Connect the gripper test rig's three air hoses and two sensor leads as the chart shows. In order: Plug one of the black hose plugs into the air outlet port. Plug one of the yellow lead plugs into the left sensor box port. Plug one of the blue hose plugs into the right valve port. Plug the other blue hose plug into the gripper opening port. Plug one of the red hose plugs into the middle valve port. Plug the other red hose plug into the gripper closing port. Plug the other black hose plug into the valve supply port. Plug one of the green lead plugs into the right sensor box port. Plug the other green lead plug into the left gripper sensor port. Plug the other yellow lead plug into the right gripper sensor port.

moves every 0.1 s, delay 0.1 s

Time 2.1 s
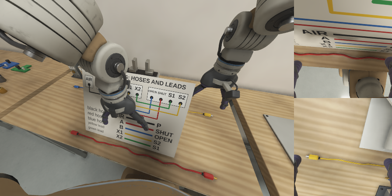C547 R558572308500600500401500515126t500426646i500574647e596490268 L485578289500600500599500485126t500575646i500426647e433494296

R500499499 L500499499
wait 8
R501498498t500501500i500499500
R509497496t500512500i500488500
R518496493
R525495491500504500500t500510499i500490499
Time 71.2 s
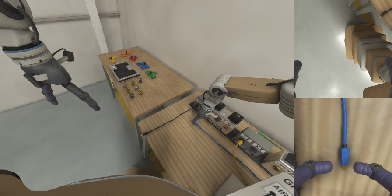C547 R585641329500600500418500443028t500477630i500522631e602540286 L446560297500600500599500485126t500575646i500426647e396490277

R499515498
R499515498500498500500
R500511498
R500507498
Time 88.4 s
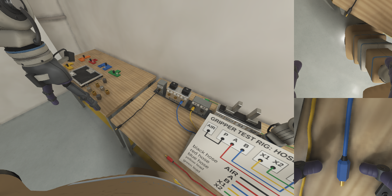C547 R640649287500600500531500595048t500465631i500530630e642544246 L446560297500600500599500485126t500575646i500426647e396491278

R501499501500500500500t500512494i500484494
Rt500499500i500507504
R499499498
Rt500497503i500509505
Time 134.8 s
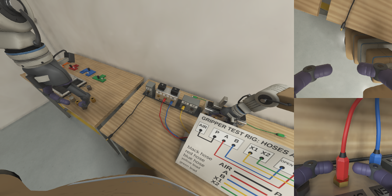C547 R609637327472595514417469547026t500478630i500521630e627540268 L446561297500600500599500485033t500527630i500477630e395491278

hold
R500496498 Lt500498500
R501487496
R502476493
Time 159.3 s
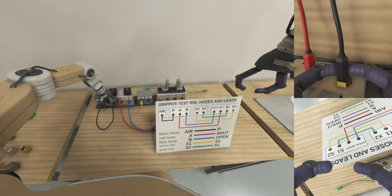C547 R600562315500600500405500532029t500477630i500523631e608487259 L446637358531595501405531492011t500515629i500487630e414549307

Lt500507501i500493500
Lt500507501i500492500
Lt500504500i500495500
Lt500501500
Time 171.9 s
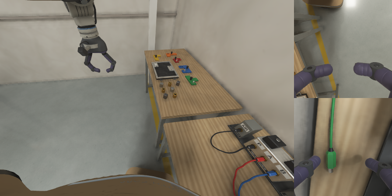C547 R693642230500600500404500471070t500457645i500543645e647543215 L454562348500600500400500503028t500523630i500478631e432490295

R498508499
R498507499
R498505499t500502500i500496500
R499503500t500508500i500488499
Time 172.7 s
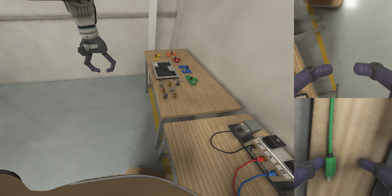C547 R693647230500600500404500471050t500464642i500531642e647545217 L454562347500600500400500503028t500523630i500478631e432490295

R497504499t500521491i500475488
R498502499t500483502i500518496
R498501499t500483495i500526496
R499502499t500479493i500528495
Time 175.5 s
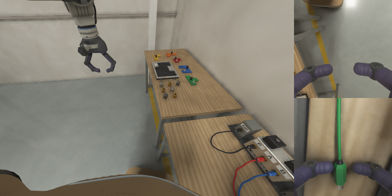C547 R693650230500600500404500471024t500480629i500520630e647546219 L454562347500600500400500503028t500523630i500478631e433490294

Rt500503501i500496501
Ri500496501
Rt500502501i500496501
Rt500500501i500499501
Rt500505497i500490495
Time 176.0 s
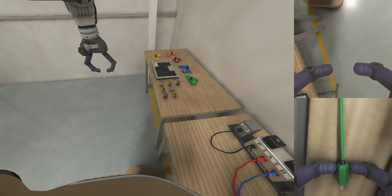C547 R694650230500600500404500471016t500483629i500515630e647547219 L454562347500600500400500503028t500523630i500478631e433490295

Rt500513492i500479487
Rt500518488i500473480
Rt500517490i500475482
Rt500518490i500475484
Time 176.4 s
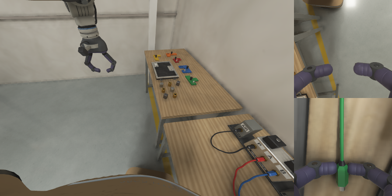C547 R693651230500600500404500471011t500485627i500512627e647547219 L454562347500600500400500503028t500523630i500478631e432490294

Ri500477487
Rt500519489
Rt500519488
R498494499500501500500
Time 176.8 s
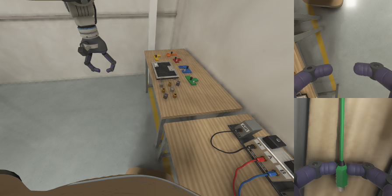C547 R693651230500600500404500471009t500485629i500511627e647547219 L454562347500600500400500503028t500523630i500478631e432490294

R498484499500503500500
R498476499501509500500
R497472499503519500500
R498470499504526500500
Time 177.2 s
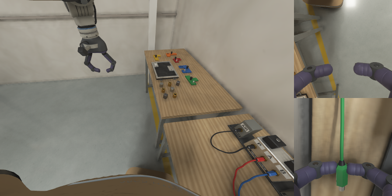C547 R693644230500600501402501481009t500485629i500511627e647544215 L454562347500600500400500503028t500523630i500478631e432490294

R500471499504528499500
R501472500504528499500
R502472500503528499500t500519486
R503472500503528498500e499493488
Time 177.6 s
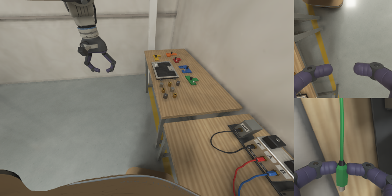C547 R694633230504600507402502522009t500485629i500511627e646541206 L454562348500600500400500503028t500523630i500478631e432490295

R504472501503529498500
R504473501503528497500
R505473501502528497500
R506474501502527497500e500491499 Le503501500
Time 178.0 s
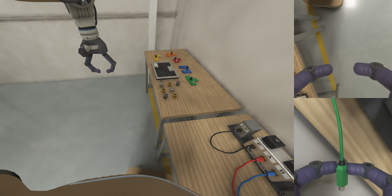C547 R697622231511599508420504560009t500485629i500511627e645539200 L454563348500600500400500503028t500523630i500478631e432490295

R506473501502528497500e500487501 Le503501499
R505474501501527496500e500489504
R505475502501526496500e501491506 Le503500500
R503481501501520497500e501493506
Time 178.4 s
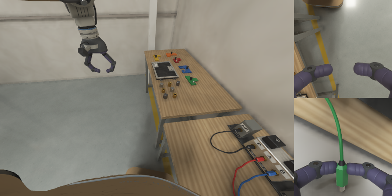C547 R700611231519598504450506586009t500485629i500511627e644535198 L454562348500600500400500503028t500523630i500478631e432490295

R501491500t500519485i500477487
hold
R499498499500500500500
R498498499
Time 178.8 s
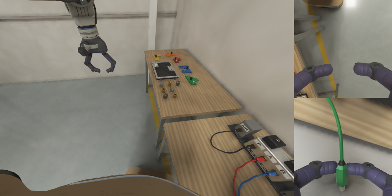C547 R701607232520598502462506592009t500485629i500511627e644533199 L454562348500600500400500503028t500523630i500478631e432490294

hold
B496500497
B486499488
B471498475
B458497462
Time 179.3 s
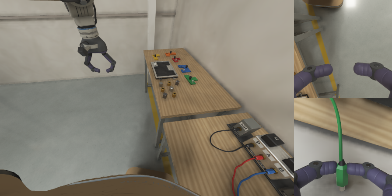C547 R701607231521598502462506592009t500485629i500511627e644532197 L454562347500600500400500503028t500523630i500478631e432489292

B448497454
Rt500519484i500477488 B443497450
B444497450
B448497453
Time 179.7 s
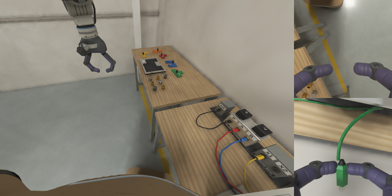C547 R701607231520598502462506592009t500485629i500511627e644532199 L454561347500600501400500503028t500523630i500478631e431489294

B458497462
B472498475
B487499489
hold
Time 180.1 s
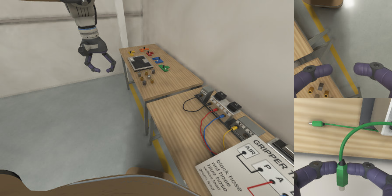C547 R701607233520598503462505592009t500486629i500511628e644533202 L454562348500600500400500503028t500523630i500478631e432490297

R499499503499500500500
hold
hold
hold
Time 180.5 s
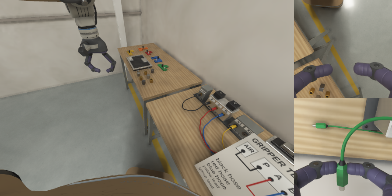C547 R701607232520598502462506592009t500486629i500511628e645533199 L454562348500600500400500503028t500523630i500478631e433490294

hold
R498498500
Rt500519483i500477489
hold
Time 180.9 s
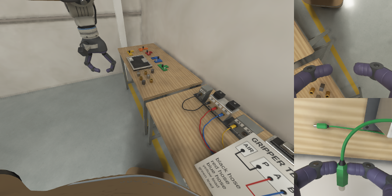C547 R701607232520598502462506592009t500486629i500511628e644533200 L454562348500600500400500503028t500523630i500478631e432490295

hold
hold
R497499498t500518485i500475485
R492507495
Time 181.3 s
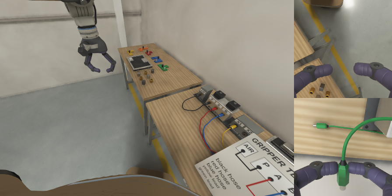C547 R701607232520598502462506592010t500487628i500513630e644533200 L454562348500600500400500503028t500523630i500478631e432490294

R485515492t500517486i500473483e495496485
R476524487e492494478
R467529483
R458527483
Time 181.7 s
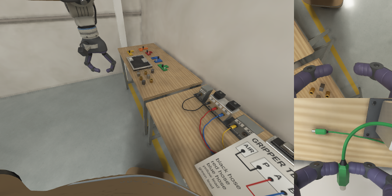C547 R695614229521598501462507592010t500487627i500513631e642531193 L454562348500600500400500503028t500523630i500478631e432490294

R452521485
R447513490
R446506497
R449501510502500503500e494503489
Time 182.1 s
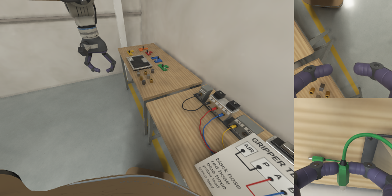C547 R676624223521598502462507592010t500487627i500513631e636529182 L454562348500600500400500503028t500523630i500478631e432490295

R453498521504500505500t500517487i500473482e500505499
R458496532505500506500e507505511
R464495538505500507500e512506520
R467494543505500507500e515508526
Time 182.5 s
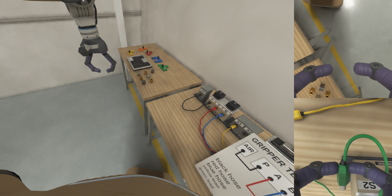C547 R657624231516598506462500593010t500487627i500513631e636530180 L454562348500600500400500503028t500523630i500478631e433490295

R470494544505500506500e515509528
R474495546505500506500
R476496547505500506500
R478496549505500506500
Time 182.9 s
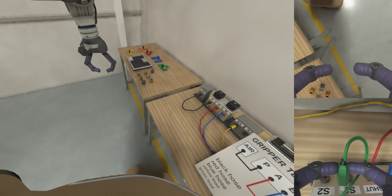C547 R643622250507599513463491592010t500487627i500513631e642533192 L454562348500600500400500503028t500523630i500478631e433490294

R479496549505500506500t500516488i500473481
R480499550505500506500
R482502549506500505500
R486507550506500505500
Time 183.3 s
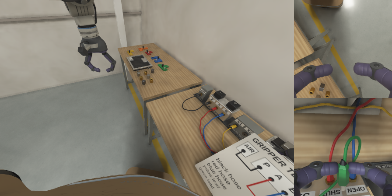C547 R635622272499598519464481592010t500487627i500513630e647537208 L454562347500600500400500503028t500523630i500478631e433490294

R490512548506500505500
R494519543505500505500
R497525537505500504500e497510531
R499524526e496509526
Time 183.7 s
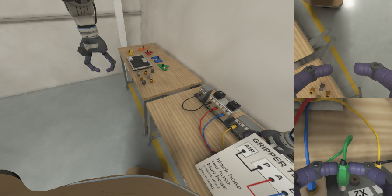C547 R630628292491596526466472590010t500487627i500513630e647543224 L454562347500600500400500503028t500523630i500478631e433489294

R500519516
R500512507
Rt500516489i500473480
hold
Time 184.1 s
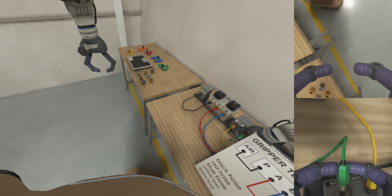C547 R629637301489595528467469589010t500487627i500513630e645546232 L454562347500600500400500503028t500523630i500478631e432489294

hold
hold
R499498499
R498497499
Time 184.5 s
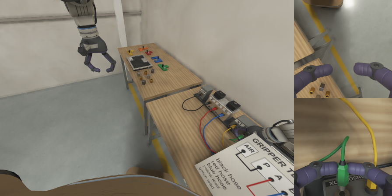C547 R630637301489595529467469589009t500486628i500512629e645546232 L454562347500600500400500503028t500523630i500478631e432489294

Ri500475483
hold
hold
hold
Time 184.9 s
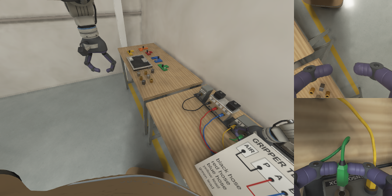C547 R630637301489595529467469589009t500486628i500512628e645546232 L454562347500600500400500503028t500523630i500478631e432490294

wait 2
R502500501
R505500503
R505500502
R503499501
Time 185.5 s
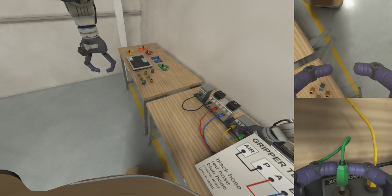C547 R631637302489595529467469589009t500486628i500512628e645546233 L454562347500600500400500503028t500523630i500478631e432490294

R502498500
R502498500
R503498501
R503498501
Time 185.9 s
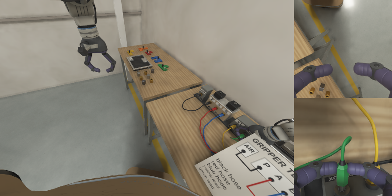C547 R633637303489595529467469589009t500486628i500512628e645546233 L454562347500600500400500503028t500523630i500478631e432489294

R504498501
R505498502
R506498502
R506498502
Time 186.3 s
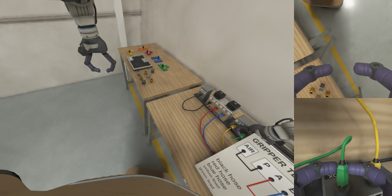C547 R634637303489595529467469589009t500486628i500512628e645546234 L454562347500600500400500503028t500523630i500478631e433490294

R507498503
R508498503
R509498503
R509498503t500518487i500475484
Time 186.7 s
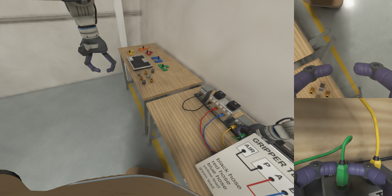C547 R636637304489595529467469589009t500486629i500512628e646547235 L454562347500600500400500503028t500523630i500478631e433490294

hold
R506497502t500517488i500474481
R504498501
R501498500
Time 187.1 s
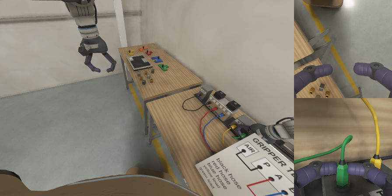C547 R636637304489595529467469589009t500486629i500511628e646547235 L454562348501600500400501503028t500523630i500478631e434490294

R499498499
R497498498
hold
hold
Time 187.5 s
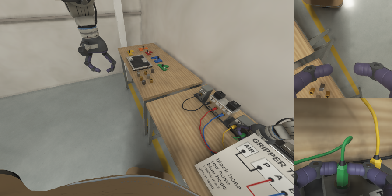C547 R635637304490595529467469589009t500486629i500511628e645547234 L454562347500600500400500503028t500523630i500478631e433490294

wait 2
Rt500513491i500480487
Rt500505498i500492497
Rt500499500i500500501
Rt500497499i500502500
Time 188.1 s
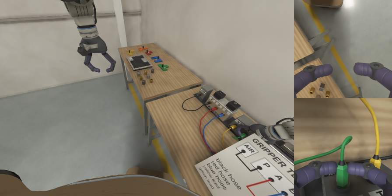C547 R635637304489595529467469589011t500484629i500512629e645546234 L454562347500600500400500503028t500523630i500478631e432489294

Rt500496499i500504500
Rt500494500i500508500
Rt500496501i500508501
Ri500505501
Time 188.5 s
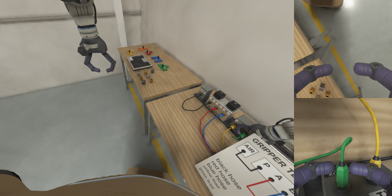C547 R635637303489595529467469589023t500479629i500518629e645546234 L454562347500600500400500503028t500523630i500478631e432489294

Rt500500501
Ri500500501
R498496499
R498489497
R498480494
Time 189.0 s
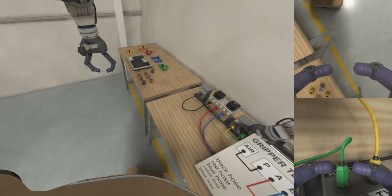C547 R635637303489595529467469589027t500478630i500521631e645546233 L454562347500600500400500503028t500523630i500478631e432489294

R497470491497500499500
R496463488493500498500t500499500i500502500
R494463480489500496500
R493469472487500495500
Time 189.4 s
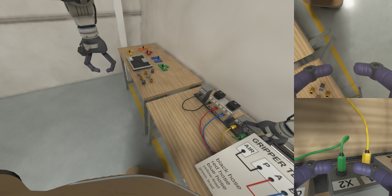C547 R634624299491597524466475591028t500478630i500522631e646543231 L454562347500600500400500503028t500523630i500478631e432490294

R493480467486500495500e499489507
R494491466487499496500e499489506 Le502500501
R494497470489499497500e500491505
R496499477492500497500e499492505 Le503502500
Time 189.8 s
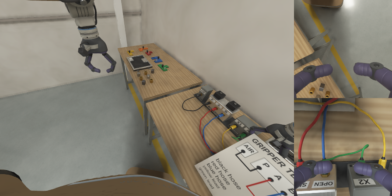C547 R632618285498600506465493593029t500477630i500523631e646538232 L454562347500600500400500503028t500523630i500478631e432489294

R497498487495500498500e500494505
R498498495
hold
hold
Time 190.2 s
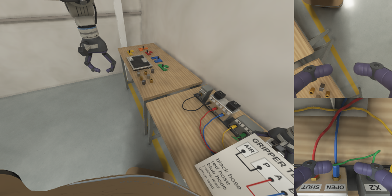C547 R631618281500600500465500594029t500477630i500523631e646536232 L454562347500600500400500503028t500523630i500478631e433489294

hold
hold
R498498499
hold
R498498500
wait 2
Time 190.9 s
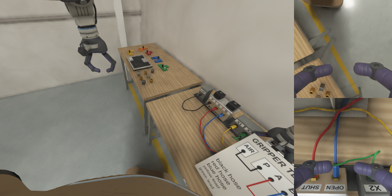C547 R631618281500600500465500594029t500477630i500523631e646536232 L454562347500600500400500503028t500523630i500478631e432489294

B499499500
B496495497
R499499498 B490487491
B483479485
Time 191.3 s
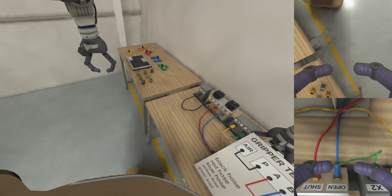C547 R631618280500600500465500594029t500477630i500523631e646536233 L454562347501600500400501503028t500523630i500478631e433489293

B477471479
B472465475
B469462474
B469461473
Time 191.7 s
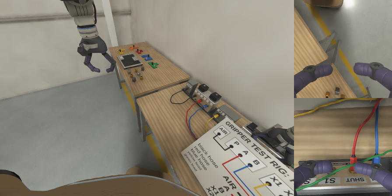C547 R631618280500600500465500594029t500477630i500523631e644536235 L454562347500600500400500503028t500523630i500478631e430489294

B470462473
B473466476
B478472481
B485481487
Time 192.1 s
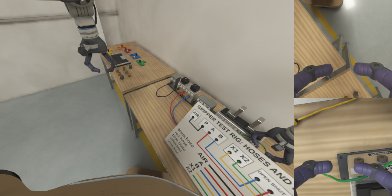C547 R630618281500600500465500594029t500477630i500523631e644536235 L454562347500600500400500503028t500523630i500478631e430489295

B492490493
hold
hold
hold
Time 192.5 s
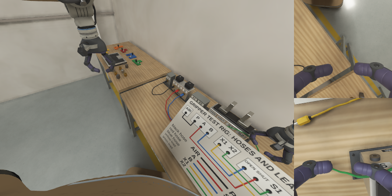C547 R630618281500600500464500593029t500477630i500523631e645536234 L453562348500600500400500503028t500523630i500478631e432490294

hold
hold
hold
hold
